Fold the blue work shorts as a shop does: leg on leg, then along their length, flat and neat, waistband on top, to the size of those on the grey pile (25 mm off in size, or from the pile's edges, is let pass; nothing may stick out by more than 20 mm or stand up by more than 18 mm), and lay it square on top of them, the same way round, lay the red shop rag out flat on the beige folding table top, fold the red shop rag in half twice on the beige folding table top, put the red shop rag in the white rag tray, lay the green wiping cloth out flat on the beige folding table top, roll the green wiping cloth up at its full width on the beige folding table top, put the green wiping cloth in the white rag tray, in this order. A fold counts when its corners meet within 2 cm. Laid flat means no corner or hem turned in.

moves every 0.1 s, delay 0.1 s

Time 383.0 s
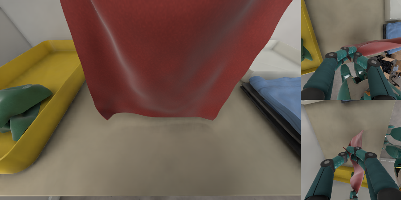C549 R536490289493596525498525403000t500494645i512497645m488505648e613437262 L479490289528593523595477480000t500503644i512505643m488492648e395468276 E500549

hold
hold
hold
hold
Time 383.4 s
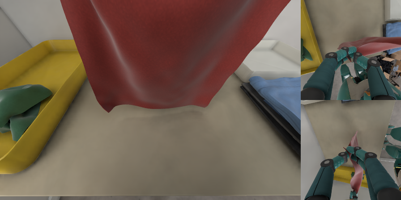C549 R536490289493596525498525403000t500494645i512497645m488505648e613437262 L479490289528593523595477480000t500503644i512505643m488492648e395468276 E500549

hold
hold
hold
hold
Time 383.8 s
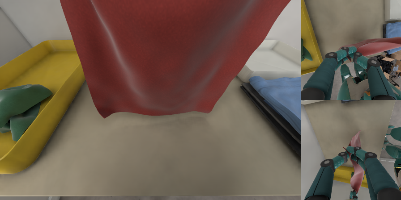C549 R536490289493596525498525403000t500494645i512497645m488505648e613437262 L479490289528593523595477480000t500503644i512505643m488492648e395468276 E500549

hold
hold
hold
hold
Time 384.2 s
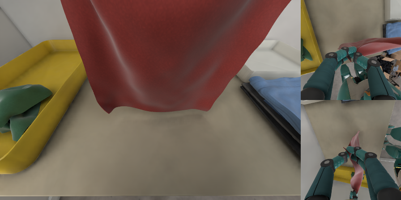C549 R536490289493596525498525403000t500494645i512497645m488505648e613437262 L479490289528593523595477480000t500503644i512505643m488492648e395468276 E500549

hold
hold
hold
hold
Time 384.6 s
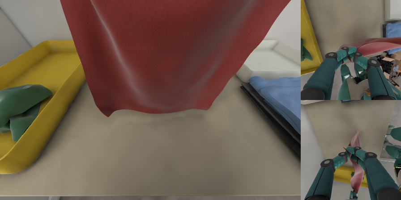C549 R536490289493596525498525403000t500494645i512497645m488505648e613437262 L479490289528593523595477479000t500503644i512505643m488492648e395468276 E500549

hold
hold
hold
hold
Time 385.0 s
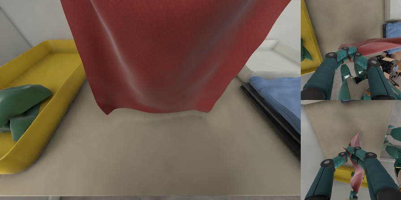C549 R536490289493596525498525403000t500494645i512497645m488505648e613437262 L479490289528593523595477479000t500503644i512505643m488492648e395468276 E500549

hold
hold
hold
hold
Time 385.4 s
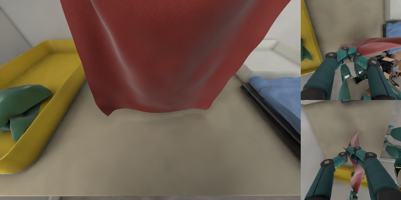C549 R536490289493596525498525403000t500494645i512497645m488505648e613437262 L479490289528593523595477479000t500503644i512505643m488492648e395468276 E500549

hold
hold
hold
hold
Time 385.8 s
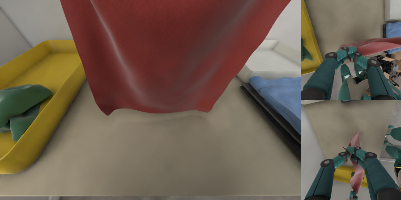C549 R536490289493596525498525403000t500494645i512497645m488505648e613437262 L479490289528593523595477480000t500503644i512505643m488492648e395468276 E500549

hold
hold
hold
hold
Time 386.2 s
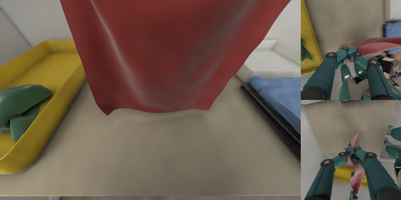C549 R536490289493596525498525403000t500494645i512497645m488505648e613437262 L479490289528593523595477480000t500503644i512505643m488492648e395468276 E500549

hold
hold
hold
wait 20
R500504502 L500506502
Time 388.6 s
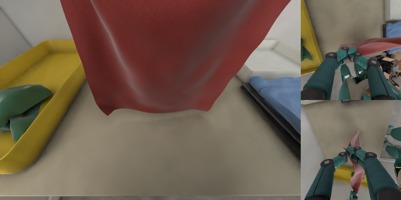C549 R536490289493596525498525403000t500494645i512497645m488505648e613437262 L479490289528593523595477479000t500503644i512505643m488492648e395468276 E500549

R500510504 L499512504
R500517507 L498517508
R499521510499500500500 L498520511
R500522514499500499500 L499522515499500501500
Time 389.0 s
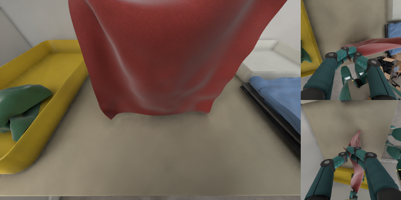C549 R536496291493597525498525403000t500494645i512497645m488505648e613440263 L479496291528593523595477480000t500503644i512505643m488492648e394471275 E500549

R500521517499500499500 L499521518499500502500
R500519520498500500500 L500520521499500502500
R500518523498500500500 L500519523498500502500
R501519524498500499500e493508507 L499519524498500502500
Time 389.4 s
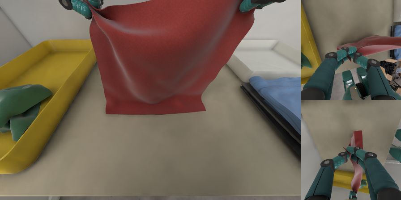C549 R536505299493597522499522402000t500494646i512497645m488505648e611445267 L478505300525594521596479480000t500503644i512505643m488492648e395476275 E500549

R501519524 L499519523499500502500
R500519523499500500500 L500519522499500502500
R499521521498500500500 L501520521498500502500
R499521522499500499500 L501520521499500502500
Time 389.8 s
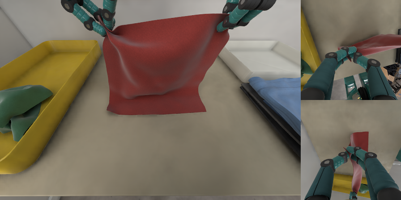C549 R536514310494598519499519402000t500494646i512497645m488505648e608451270 L478515310522596518596482480000t500503644i512505643m488492648e397480275 E500549

R499522521499500499500 L500521520499500502500
R500522519 L500521520
R501522519499500500500 L500522520499499502500
R501522519499500500500 L501522520499499502500
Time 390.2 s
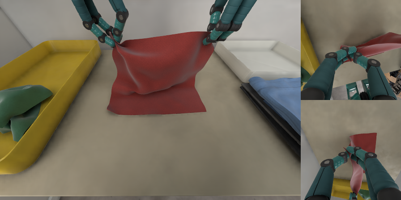C549 R536524319495598517499517401000t500494646i512497645m488505648e604456274 L478524319519597516597484481000t500503644i512505643m488492648e401483276 E500549

R501522520499500499500 L501522520499500502500
R500521520499500499500 L499522520
R499521519499500500500 L499521520499500501500
R499522518498500500500 L500522519499500502500
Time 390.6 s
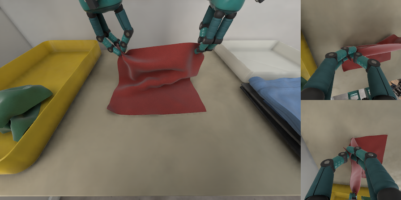C549 R536534327496599514499514401000t500494646i512497645m488505648e599462277 L478534328517598514597486481000t500503644i512505643m488492648e406486278 E500549

R500523518 L501522518499500502500
R499523519499500499500 L500523518498500503500
R499524519498500499500 L500524517498500503500e517502507
R500524518498500499500 L500523518498500503500
